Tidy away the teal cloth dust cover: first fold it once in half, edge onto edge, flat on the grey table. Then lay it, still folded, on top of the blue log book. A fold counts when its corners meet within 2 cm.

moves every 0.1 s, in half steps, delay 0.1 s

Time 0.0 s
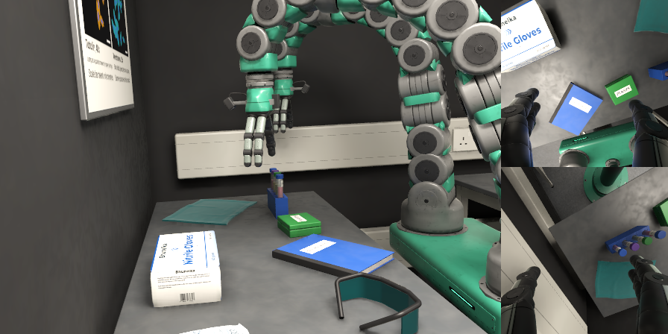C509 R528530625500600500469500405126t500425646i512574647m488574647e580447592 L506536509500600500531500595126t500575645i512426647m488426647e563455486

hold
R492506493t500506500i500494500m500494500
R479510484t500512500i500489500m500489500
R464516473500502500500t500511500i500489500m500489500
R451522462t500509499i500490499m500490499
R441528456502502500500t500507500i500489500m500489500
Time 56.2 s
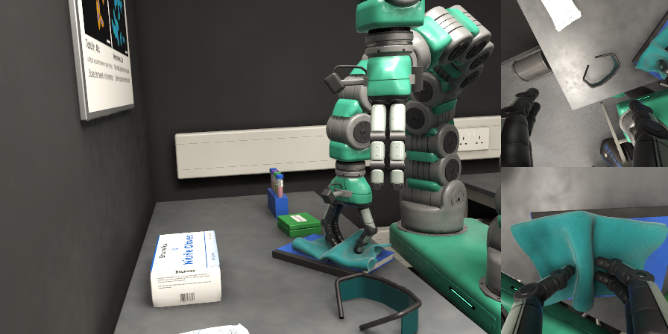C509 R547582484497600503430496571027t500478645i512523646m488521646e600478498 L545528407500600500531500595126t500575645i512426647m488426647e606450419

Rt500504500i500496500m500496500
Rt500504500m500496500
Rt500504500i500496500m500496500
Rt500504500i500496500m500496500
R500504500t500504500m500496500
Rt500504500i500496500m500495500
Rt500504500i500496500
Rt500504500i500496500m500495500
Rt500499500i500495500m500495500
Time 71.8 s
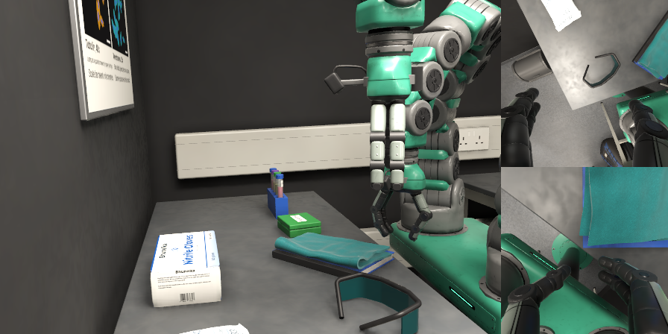C509 R575577488498600503426497567039t500471645i512528647m488528647e620468511 L545528407500600500531500595126t500575645i512426647m488426647e606450419

R500502498
R498510496
R496518496
R494522496
R496520496
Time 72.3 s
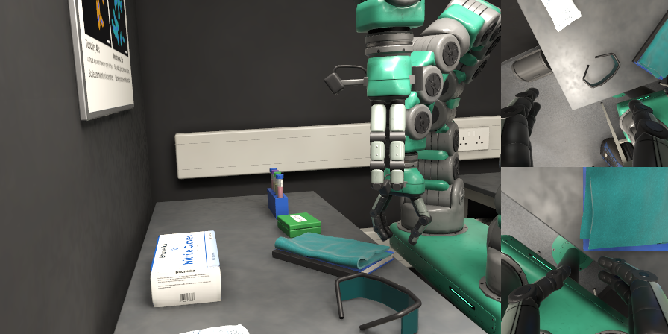C509 R575580487498600502426497567039t500471645i512528647m488528647e619469510 L545528407500600500531500595126t500575645i512426647m488426647e606450419

R498516498
R498510498
R496504494
R495502490
R495500488
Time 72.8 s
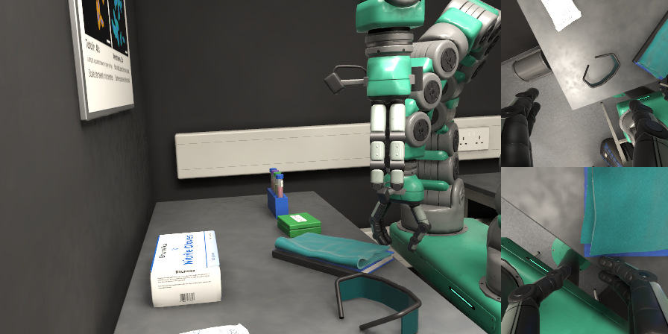C509 R574583486498600503426497567039t500471645i512528647m488528647e617471508 L545528407500600500531500595126t500575645i512426647m488426647e606450419

R497500488
R497500490
R497500490
R497500490
R497500488
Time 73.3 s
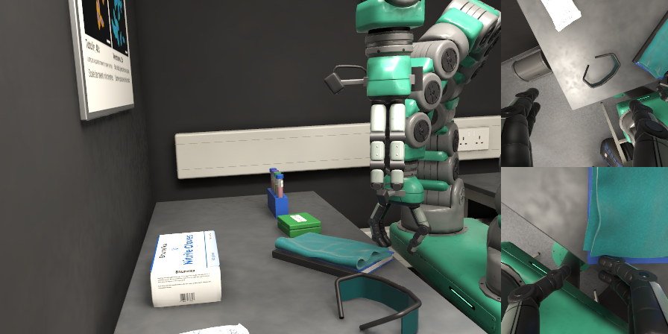C509 R573583483498600503426496567039t500471645i512528647m488528647e616471505 L545528407500600500531500595126t500575645i512426647m488426647e606450419

R497500490
R499500490
R498500494
hold
hold
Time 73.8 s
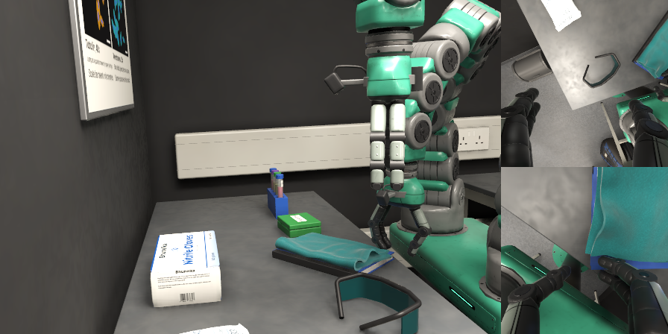C509 R572583480498600503426496567039t500471645i512528647m488528647e615472504 L545528407500600500531500595126t500575645i512426647m488426647e606450419

hold
R506494504t500495500i500505500m500505500
R511488511
R511472511
R508456507
R500438502e506466528
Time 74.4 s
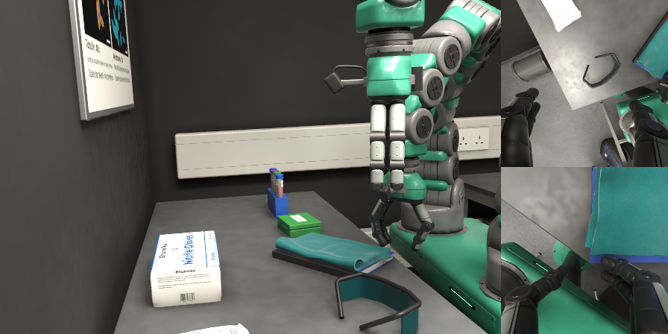C509 R574580482497600502426497567047t500467645i512532647m488532647e618470506 L545528407500600500531500595126t500575645i512426647m488426647e606450419

R490426499e496458532
R470420498e482460523
R448422500
R430432503
R416440504
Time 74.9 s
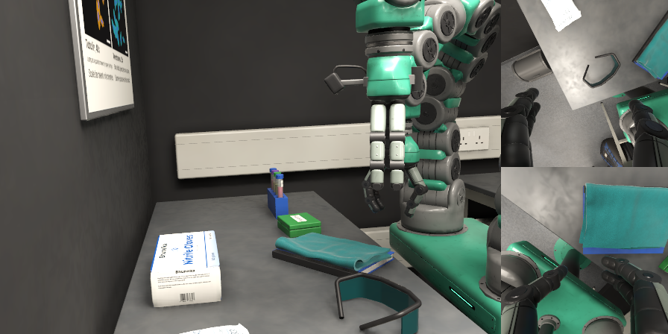C509 R569561482498600502426497567049t500467645i512532647m488532647e616461513 L545528407500600500531500595126t500575645i512426647m488426647e606450419

R412444504
R410448504
R411448506
R413450506
R421454504
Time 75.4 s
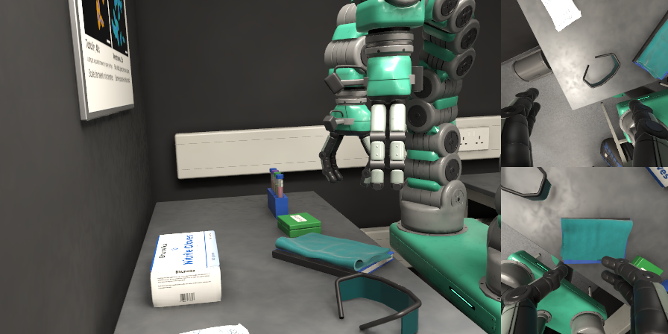C509 R546545484498600502426497567049t500467645i512532647m488532647e598455514 L545528407500600500531500595126t500575645i512426647m488426647e606450419

R430460503
R444468504
R458476503
R476488502
hold
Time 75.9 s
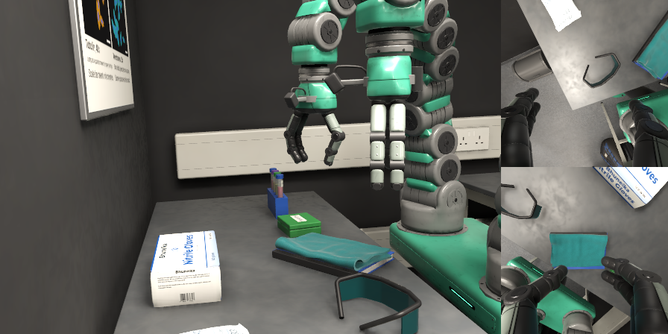C509 R530535485498600502426497567049t500467645i512532647m488532647e584453516 L545528407500600500531500595126t500575645i512426647m488426647e606450419

hold
hold
hold
hold
hold
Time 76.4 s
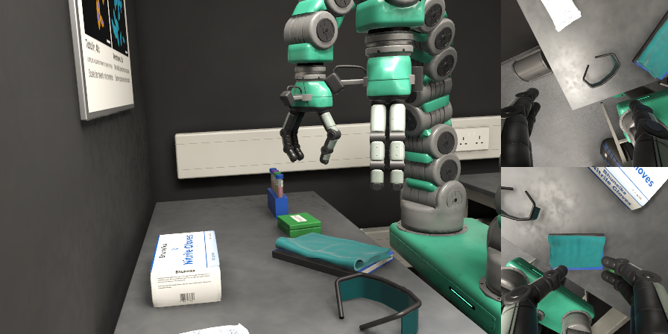C509 R529534485498600502426497567049t500467645i512532647m488532647e583453516 L545528407500600500531500595126t500575645i512426647m488426647e606450419

hold
hold
hold
hold
hold
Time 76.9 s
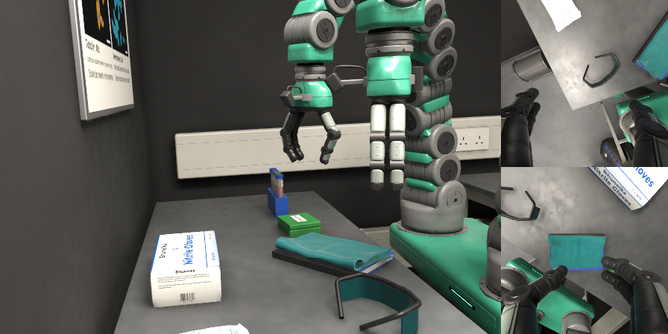C509 R529534485498600502426497567049t500467645i512532647m488532647e583453516 L545528407500600500531500595126t500575645i512426647m488426647e606450419

done
